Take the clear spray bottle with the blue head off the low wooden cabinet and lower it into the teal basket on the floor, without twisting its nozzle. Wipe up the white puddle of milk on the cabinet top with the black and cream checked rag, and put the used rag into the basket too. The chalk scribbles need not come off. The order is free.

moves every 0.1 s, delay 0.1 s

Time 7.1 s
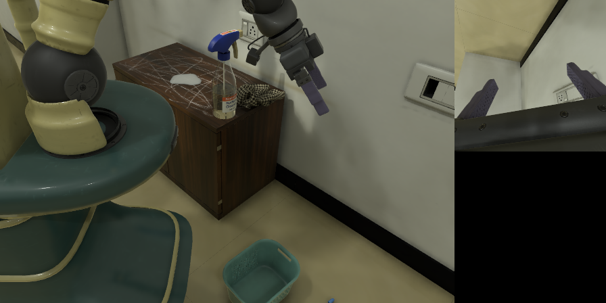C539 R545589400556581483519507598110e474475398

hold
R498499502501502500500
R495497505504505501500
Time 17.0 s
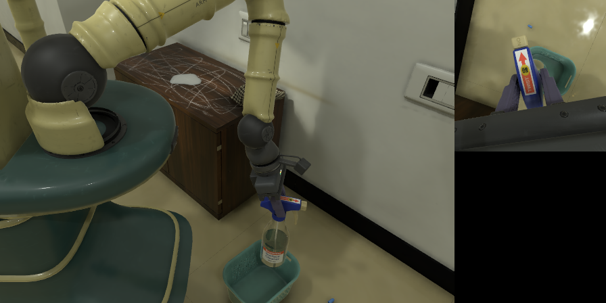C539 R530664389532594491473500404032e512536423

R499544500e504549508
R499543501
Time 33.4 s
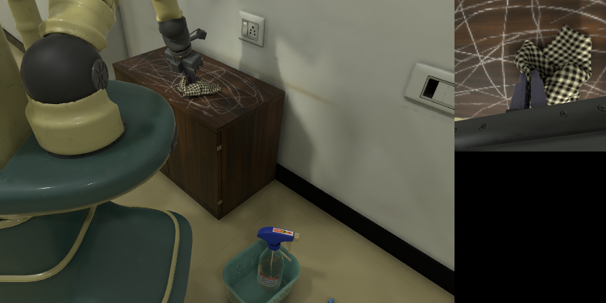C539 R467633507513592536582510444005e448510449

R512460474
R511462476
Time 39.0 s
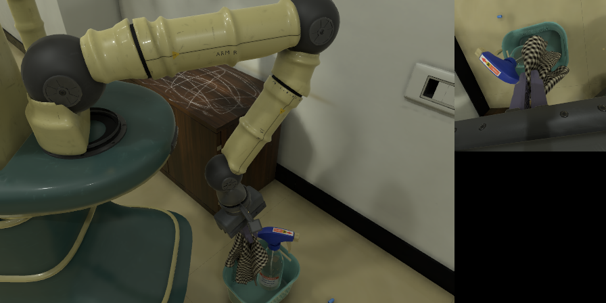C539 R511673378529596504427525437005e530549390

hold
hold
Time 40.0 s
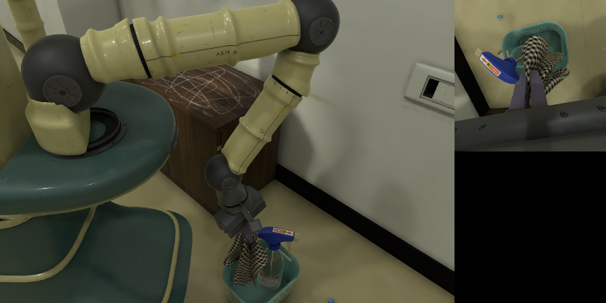C539 R511673378529596504427525437005e530549390

hold
hold
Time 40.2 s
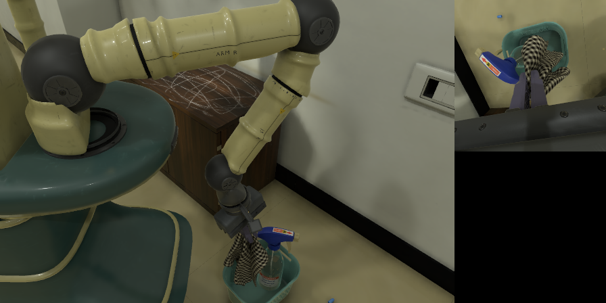C539 R511673378529596504427525437005e530549390

hold
hold
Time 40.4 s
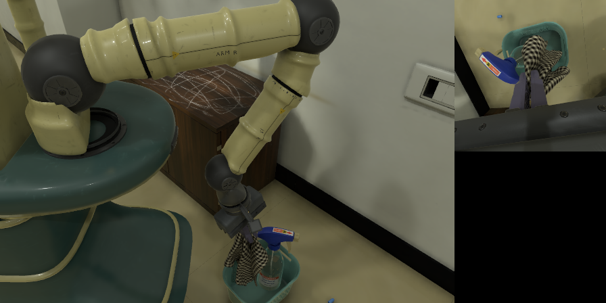C539 R511673378529596504427525437005e530549390

hold
hold
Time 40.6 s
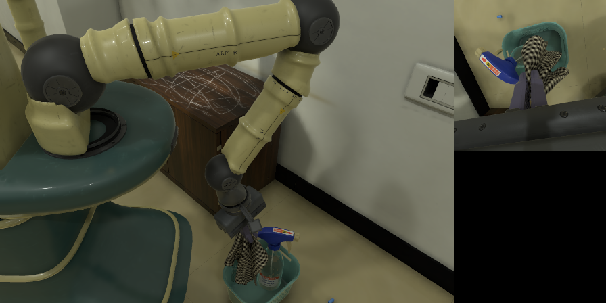C539 R511673378529596504427525437005e530549390

hold
hold
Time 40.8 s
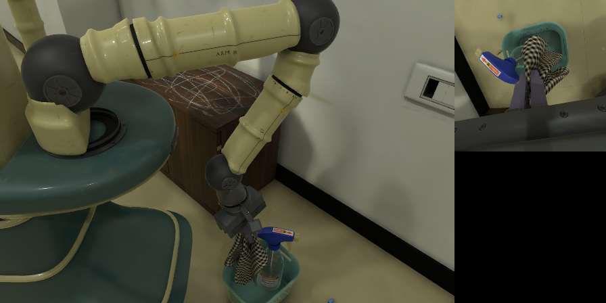C539 R511673378529596504427525437005e530549390

hold
hold
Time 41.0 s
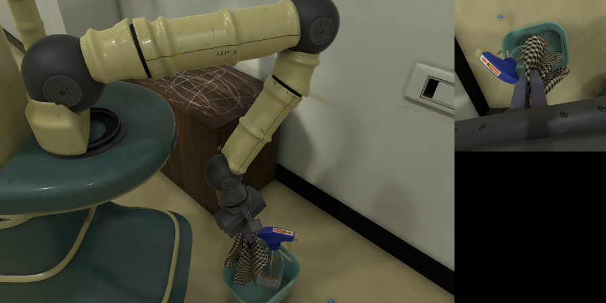C539 R511673378529596504427525437005e530549390

hold
hold
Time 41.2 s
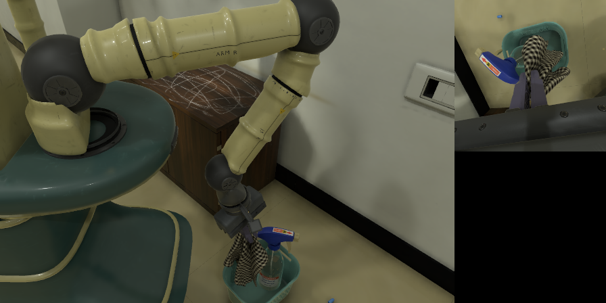C539 R511673378529596504427525437005e530549390

hold
hold
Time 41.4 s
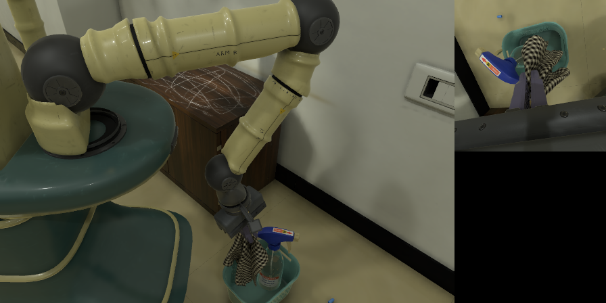C539 R511673378529596504427525437005e530549390

hold
hold
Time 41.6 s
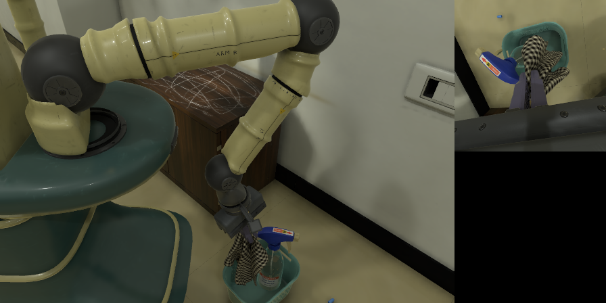C539 R511673378529596504427525437005e530549390

hold
hold
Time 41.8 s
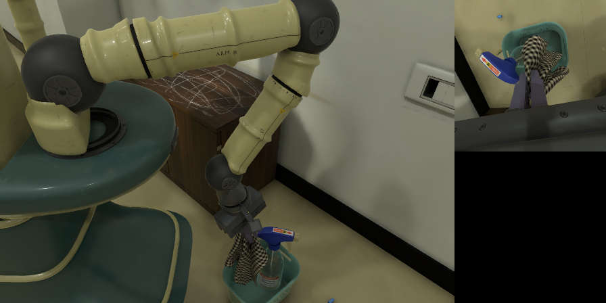C539 R511673378529596504427525437005e530549390

R500501500500501500500
R503506500501503500500
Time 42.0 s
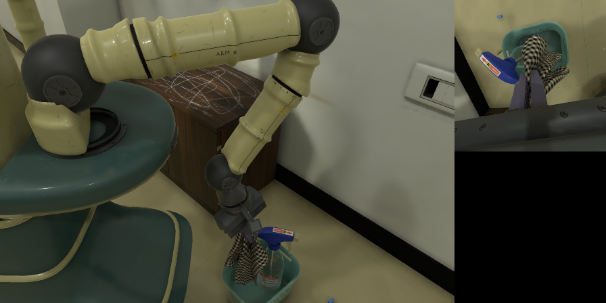C539 R511673378529596504426525437005e530549390

R506512500502506500500
R509520501503510500500
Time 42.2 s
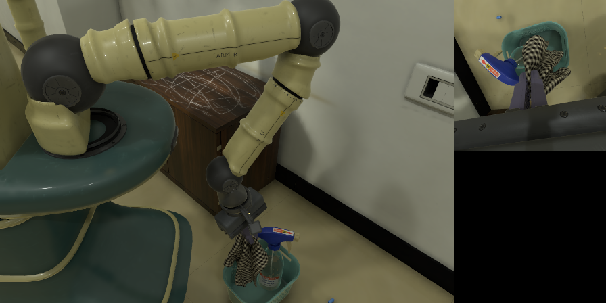C539 R513676378529596504424525441005e531551389

R511526502503512500500
R509530501503510501500
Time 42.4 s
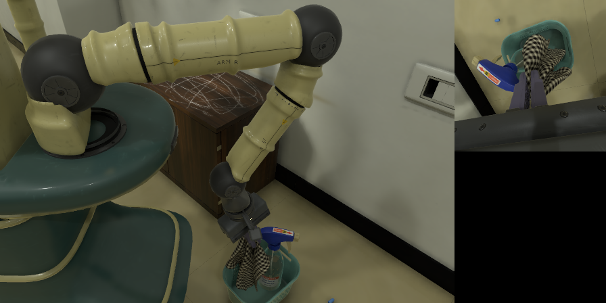C539 R515682378529596504419527448005e531555386

R505530500502506501500e501527494
R500527500500501500500e499527501
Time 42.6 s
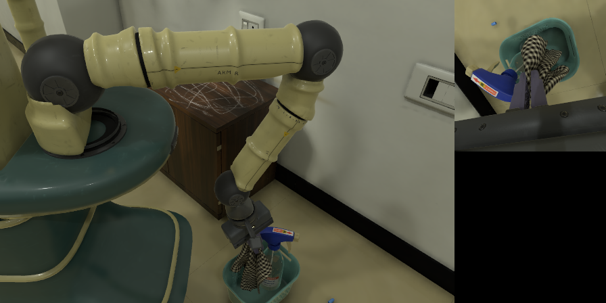C539 R516688378528596504416527453005e532561385

R495523500499495499500e497526508
R492521499498491499500e496524511
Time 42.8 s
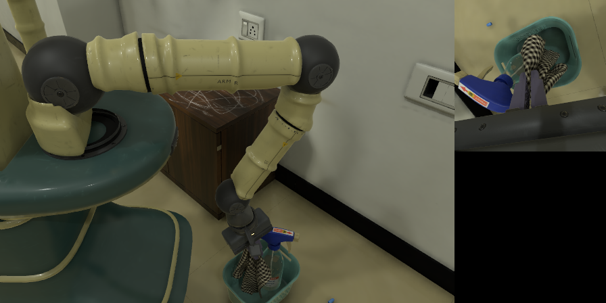C539 R515693378529596504417527450005e531567386

R490521499497489500500
R491521499497490500500
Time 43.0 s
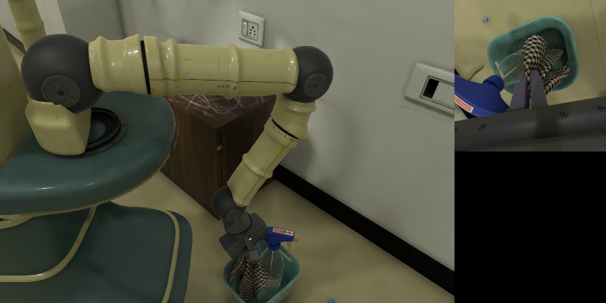C539 R514697378529596504421526445005e531570387

R493523499497492499500
R496529500
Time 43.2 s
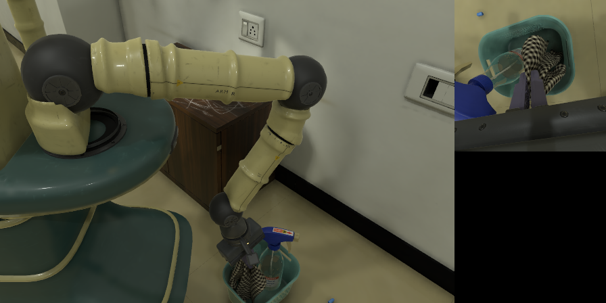C539 R512702378528596504425525439005e529575389

R498534500
R499531500
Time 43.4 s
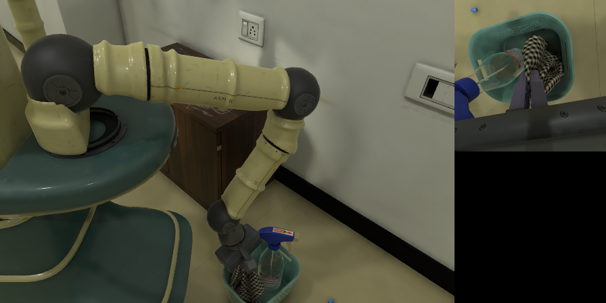C539 R512709378529596504426525437005e528581391

R500526500e493522500
R500520500e494517501
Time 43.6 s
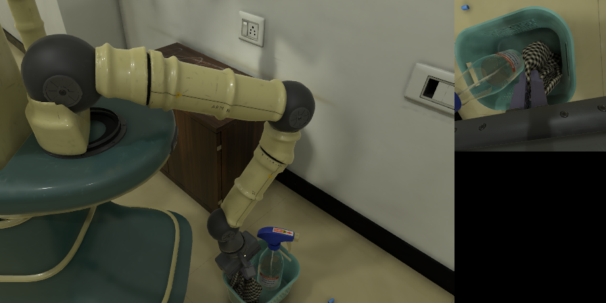C539 R511715378529596504426525437005e526588390

R500515500500499500500e495514499
R499508500e498506499
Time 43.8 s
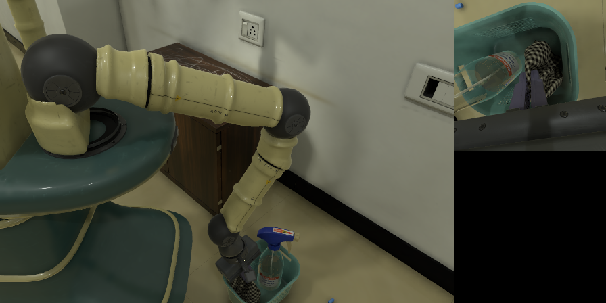C539 R511720378529596504426525437005e525592390

Re499502500
hold
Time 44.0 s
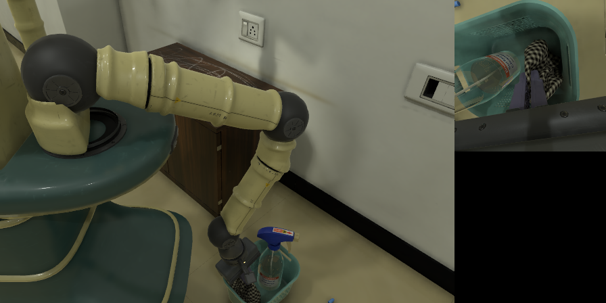C539 R511721378529596504427525437005e524593390

hold
R500500500500500500540
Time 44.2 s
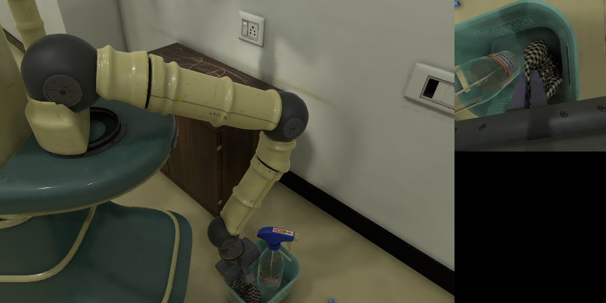C539 R511721378529596504427525437005e524593390

R500500500500500500540
R500499500500500500529
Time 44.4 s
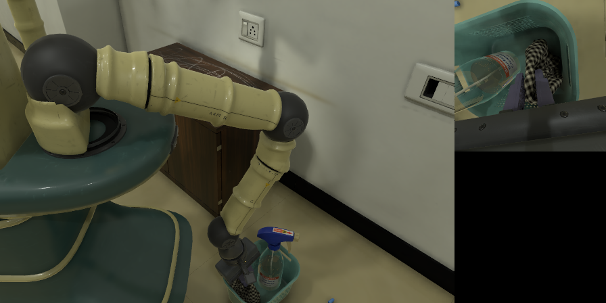C539 R511721378529596504427525437039e524594390

hold
R500496500
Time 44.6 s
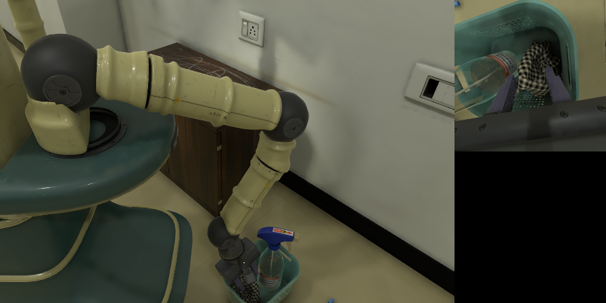C539 R511721378529596504427525437046e524593390

R500487500
R500474500
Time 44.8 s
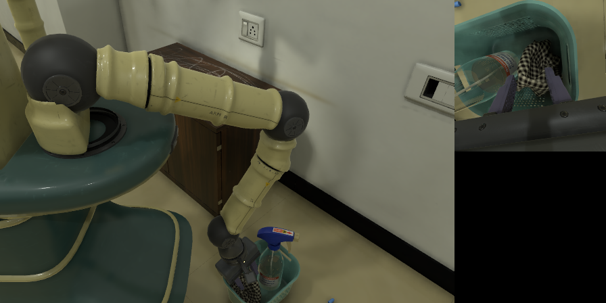C539 R511719378529596504427525437046e524593390

R501461500
R501452500e510458504
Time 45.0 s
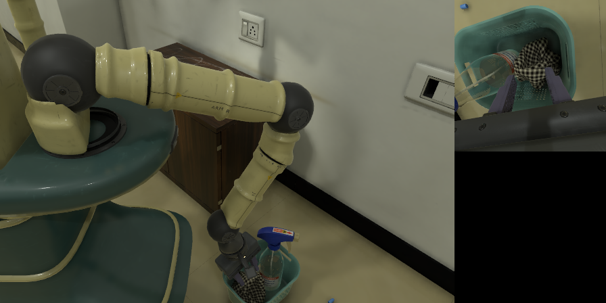C539 R511713378529596504427525437046e526588390

R500449500e509454504
R500447500e506453504
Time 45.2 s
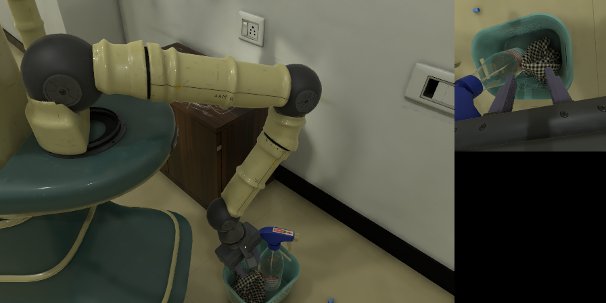C539 R511702378529596504427525437046e528580391

R500447500e505449502
R501447500500500500537
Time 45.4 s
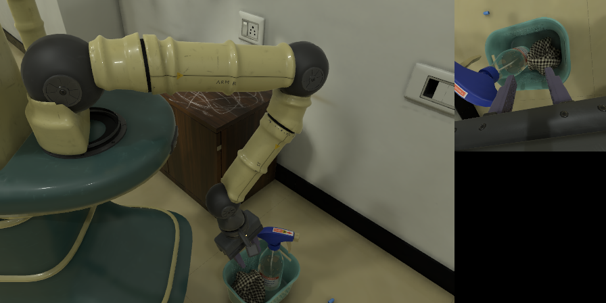C539 R511688378529596504427525437046e530564392

R501447500
R500449500e496447500
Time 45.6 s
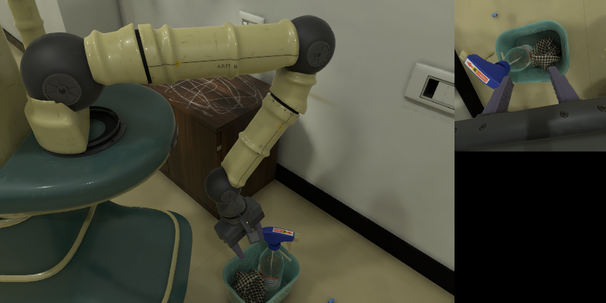C539 R511676378529596504427525437080e530552391

R500456500e493453501
R500466500e493462500
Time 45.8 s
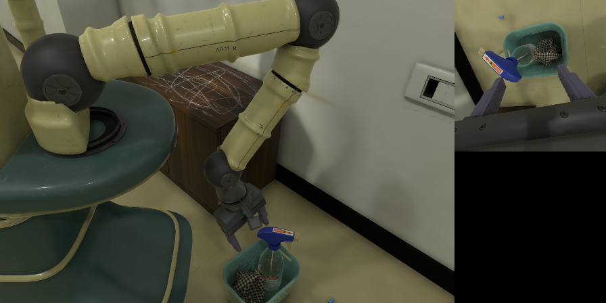C539 R511669378529596504427525437083e530547391

R500482500e496480499
R500494500e499493500
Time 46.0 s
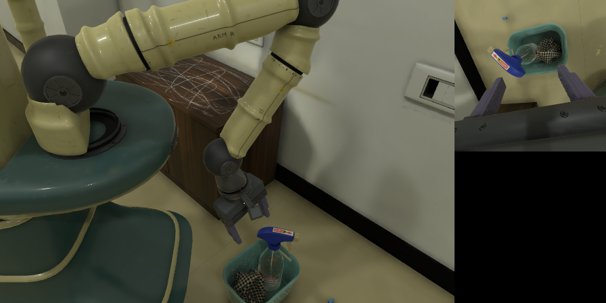C539 R511662378529596504427525437083e528538391

Re500499500
hold
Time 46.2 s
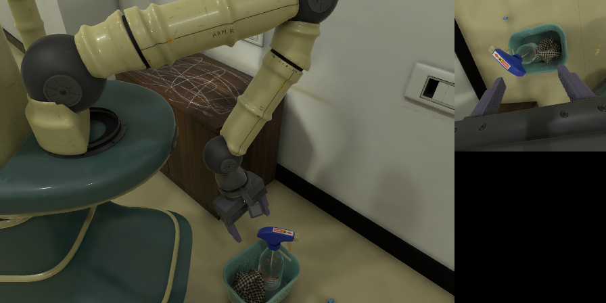C539 R511662378529596504427525437083e528536391

hold
hold
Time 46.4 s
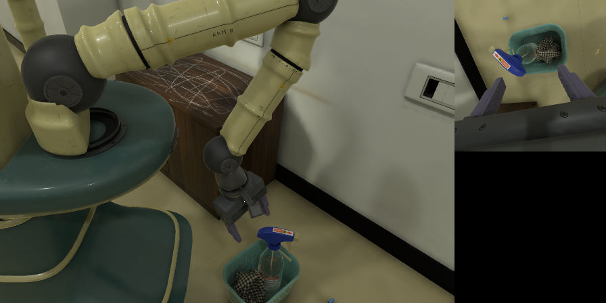C539 R511662378529596504427525437083e528536391

hold
hold
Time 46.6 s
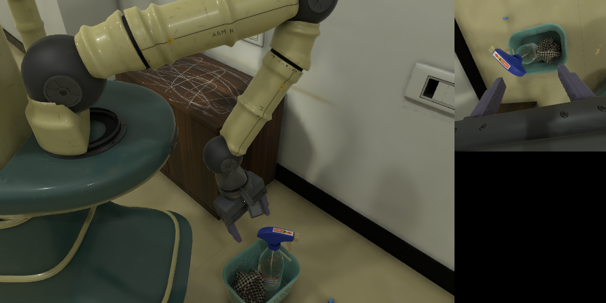C539 R511662378529596504427525437083e528536391

hold
hold
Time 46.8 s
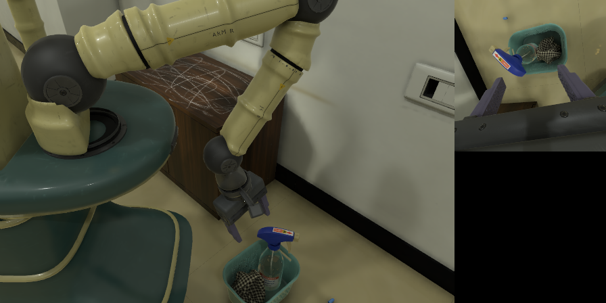C539 R511662378529596504427525437083e528536391

hold
R500500500
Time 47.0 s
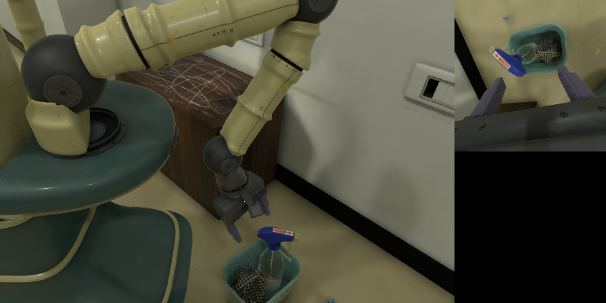C539 R511662378529596504427525437083e528536391

hold
hold
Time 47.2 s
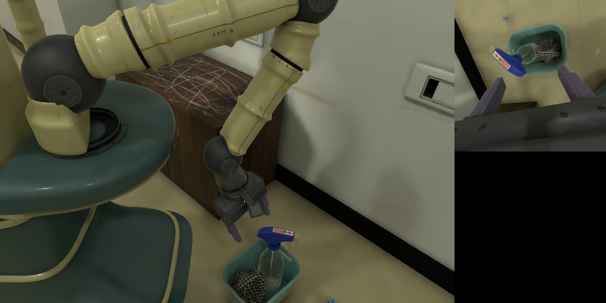C539 R511662378529596504427525437083e528536391

hold
hold
